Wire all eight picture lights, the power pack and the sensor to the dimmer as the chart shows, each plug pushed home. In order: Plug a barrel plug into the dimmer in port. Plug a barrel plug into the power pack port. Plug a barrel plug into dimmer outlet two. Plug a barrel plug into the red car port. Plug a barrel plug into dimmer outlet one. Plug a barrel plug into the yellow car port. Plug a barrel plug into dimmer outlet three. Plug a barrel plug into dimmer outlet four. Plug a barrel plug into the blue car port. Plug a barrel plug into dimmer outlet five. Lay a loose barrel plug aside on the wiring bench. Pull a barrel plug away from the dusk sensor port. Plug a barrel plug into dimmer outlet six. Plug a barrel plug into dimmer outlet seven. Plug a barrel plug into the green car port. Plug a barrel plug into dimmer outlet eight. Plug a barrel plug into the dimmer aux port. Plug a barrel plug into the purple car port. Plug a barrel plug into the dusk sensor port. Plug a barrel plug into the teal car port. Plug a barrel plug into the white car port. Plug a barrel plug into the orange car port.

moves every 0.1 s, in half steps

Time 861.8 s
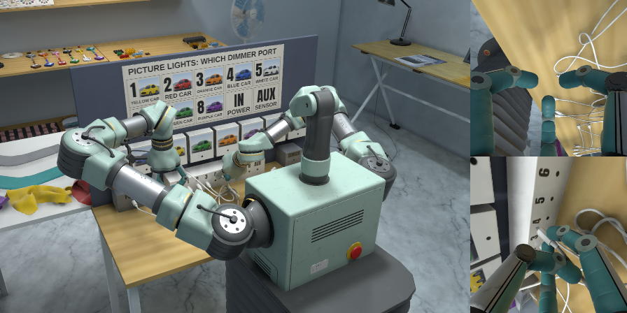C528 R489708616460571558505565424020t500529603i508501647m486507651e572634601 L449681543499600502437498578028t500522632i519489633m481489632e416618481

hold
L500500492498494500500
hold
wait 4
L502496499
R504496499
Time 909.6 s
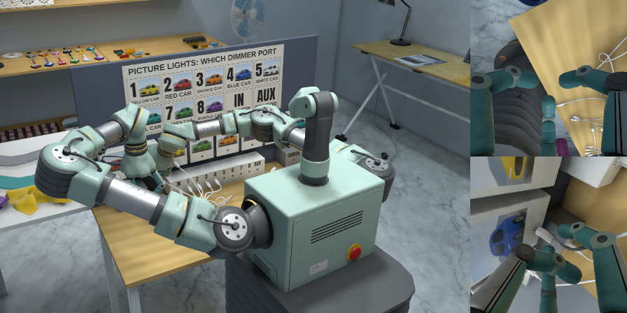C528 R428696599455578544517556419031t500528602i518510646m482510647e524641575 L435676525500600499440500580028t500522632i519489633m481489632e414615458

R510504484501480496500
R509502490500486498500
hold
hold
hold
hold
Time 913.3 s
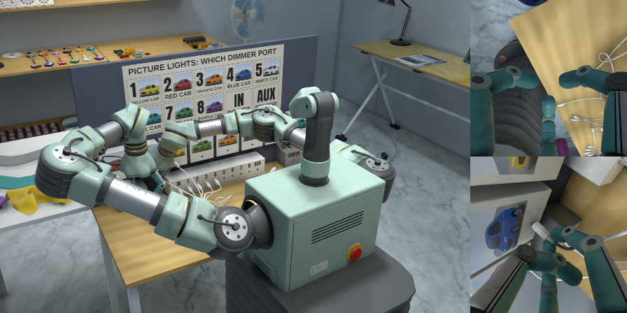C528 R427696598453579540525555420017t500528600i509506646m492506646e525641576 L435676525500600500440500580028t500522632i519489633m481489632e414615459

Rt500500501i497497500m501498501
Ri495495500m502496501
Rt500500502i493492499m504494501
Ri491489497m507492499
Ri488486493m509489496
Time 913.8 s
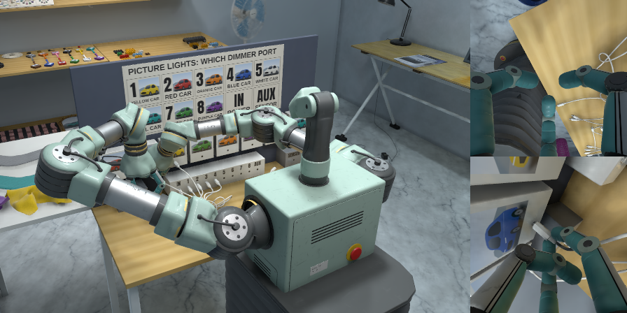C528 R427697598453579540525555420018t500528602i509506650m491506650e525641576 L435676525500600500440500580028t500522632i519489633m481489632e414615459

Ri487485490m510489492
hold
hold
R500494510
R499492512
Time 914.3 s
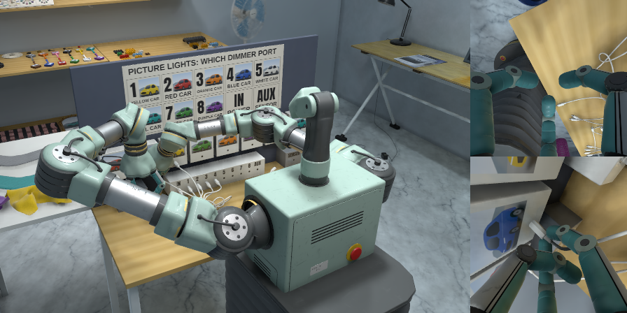C528 R427697598453579540525555420015t500528603i509500648m491500647e525642576 L435676525500600500440500580028t500522632i519489633m481489632e414615459

hold
Ri497506498m504507499
Ri497510498m505509497
Ri498513498m506511497
Ri494507496m507506495
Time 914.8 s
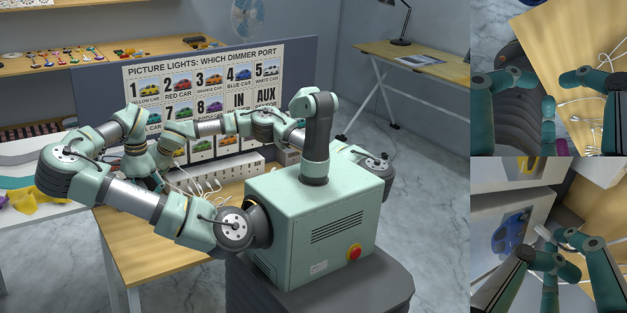C528 R426696600453578541524556421022t500528603i510512647m492511647e525642576 L435676525500600499440500580028t500522632i519489633m481489632e414615459

Ri492499495m509500495
Rt500500499i490489495m509492496
R505496497
hold
Rt500500499i497490499m499492501
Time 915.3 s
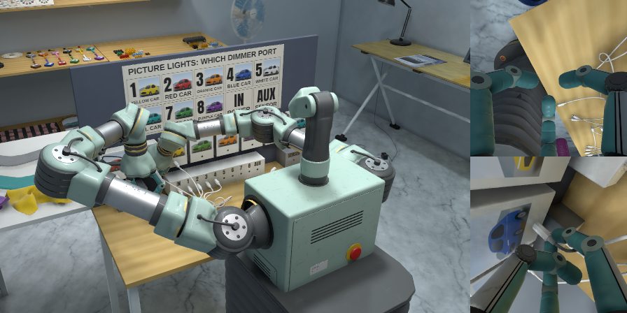C528 R427697599453578541525556421017t500528602i509508647m493507646e525642576 L435676525500600500440500580028t500522632i519489633m481489632e414615458

Ri511504500m491504499
Rt500500501i509505499m491505499
Ri507508499m493508499
Ri507507499m492508499
Ri503502500m494503500
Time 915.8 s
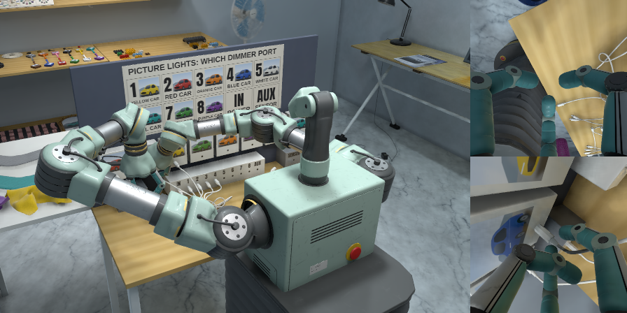C528 R427696600453578541524556421033t500528602i518514646m484514645e525642576 L435676525500600499440500580028t500522632i519489633m481489632e414615459

Ri502499500m496500501
Rm498498501
Ri500498500m499498501
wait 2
R509486498
R513474495
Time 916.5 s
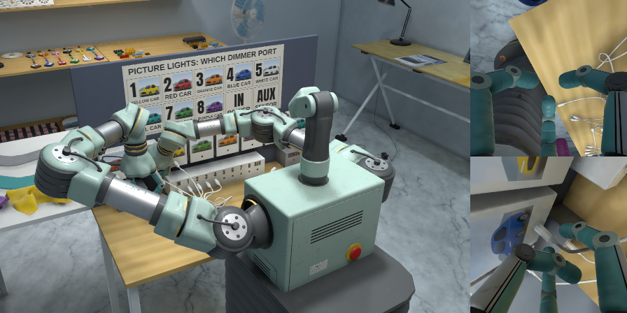C528 R427696599453578541524556421034t500528603i520512646m480512646e525641576 L435676525500600499440500580028t500522632i519489633m481489632e414615458

R523454491
R531444481
R551430473499500504500
R571426467496498507500
R590426467495496511500
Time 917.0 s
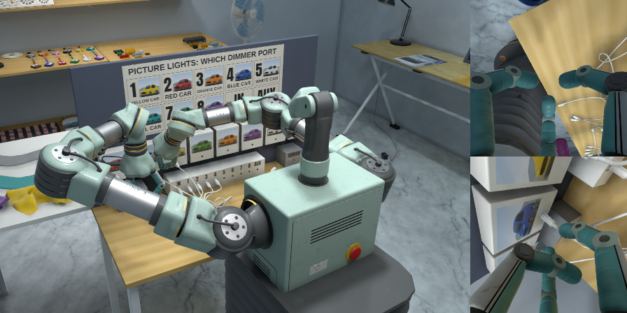C528 R435684595451577540523556421034t500528602i520512646m480512646e533631581 L435676525500600500440500580028t500522632i519489633m481489632e414615458

R601432470492494515500e606450555
R610440476490492518500
R615448481487492520500
R620458487487492522500
R623464493487490522500
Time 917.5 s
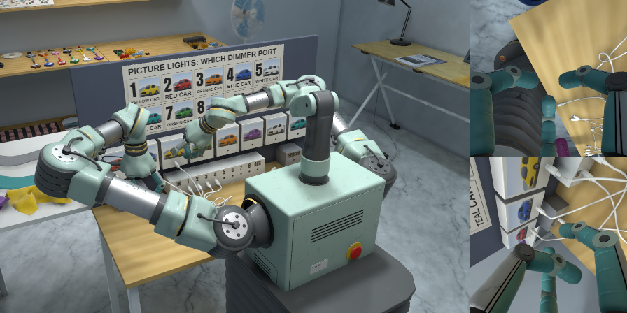C528 R458671590439572532520553418034t500529602i520512646m480512646e561623594 L435676525500600500440500580028t500522632i519489633m481489632e413615458

R625474502489490520500
R624482512490492518500e651534531
R623488518488494518500
R624492524488494516500
R621492528488492516500
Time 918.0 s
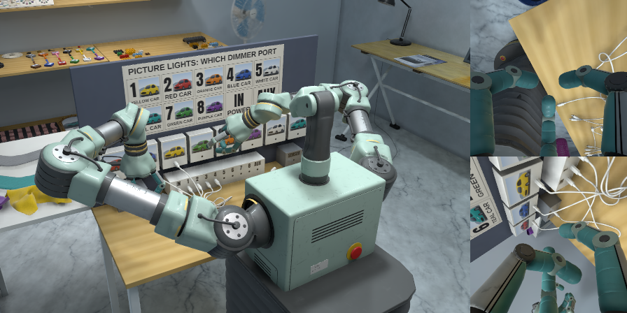C528 R483667592428565523517549415034t500528603i520512646m480512646e595631601 L435676525500600500440500580028t500522632i519489633m481489632e413615458

R619494534491492514500e652546482
R617496537491494514500
R614496541491496512500
R598498537491496512500
R578496535494496509500
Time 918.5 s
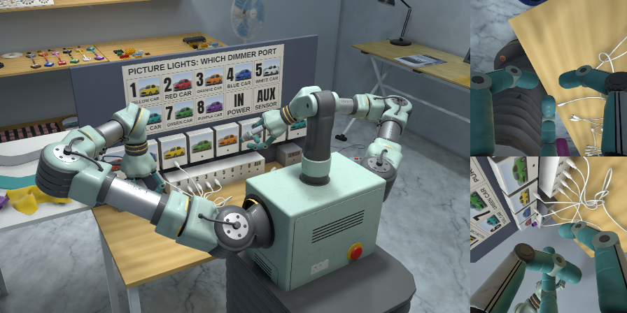C528 R511666601420558514516544412034t500528603i520512646m480512646e628641595 L435676525500600500440500580028t500522632i519489633m481489632e413615458

R546498521
hold
hold
R499498498500500500500
hold
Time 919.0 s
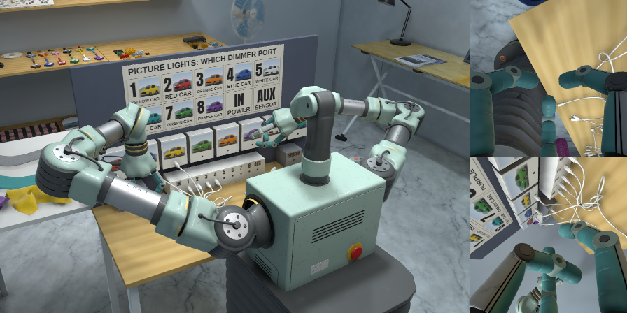C528 R517666604418556512516543411034t500529602i520512646m480512646e634643592 L435676525500600499440500580028t500522632i519489633m481489632e413615458

L502498499
B500494500
B499484500
B498472500
B498461500
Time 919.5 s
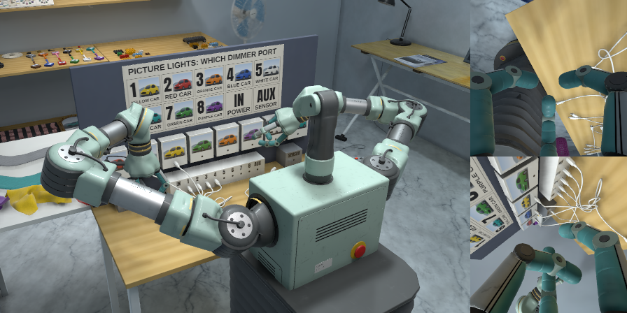C528 R521666606418557513516543411034t500528602i520512646m480512646e640643595 L439677527500600500440500580028t500522632i519489633m481489632e419615461

B498451500
B497443501
B497438501
B497434500
B496433500
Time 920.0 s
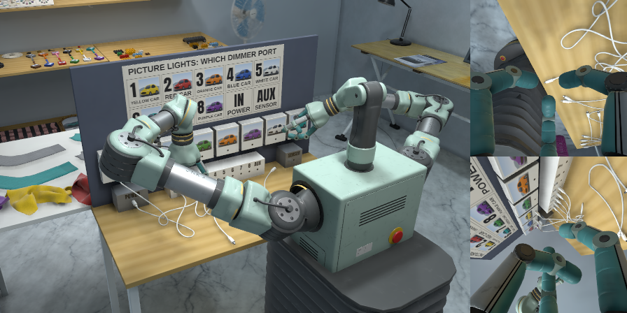C528 R548666621418556513516543411034t500528603i520512646m480512646e666643609 L467676542500600499440500580028t500522632i519489633m481489632e445615476

B496434500
B497438500
B497443500
B497451500
B498460500
